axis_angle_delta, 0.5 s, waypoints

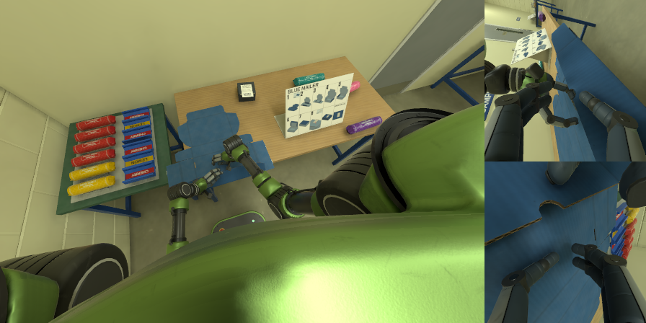R 489 10 28, 19 66 -72, 17 70 69, 19, tips 0 -18 145, 12 18 147, -12 18 147. L 396 19 76, 40 -85 -34, -15 31 -94, 41, tips 0 30 146, 12 -28 147, -12 -28 147. Base. Camera 85 -17 893, 39 -12 -91, -30 -95 0

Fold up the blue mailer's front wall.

right position: -0.4 -0.2 -0.2; rotation: -0.45 0.89 -0.06 1.0; gripper: 5.0; thumb: 0.0 -3.1 0.3; index: 0.0 0.0 -0.1; middle: 0.0 0.0 0.0
left position: -5.9 2.2 4.5; rotation: 0.92 0.37 -0.10 4.3; gripper: 5.9; thumb: 0.0 1.9 0.0; index: 0.0 0.0 0.0; middle: 0.0 0.0 0.0
base: 0.0 0.0 0.0
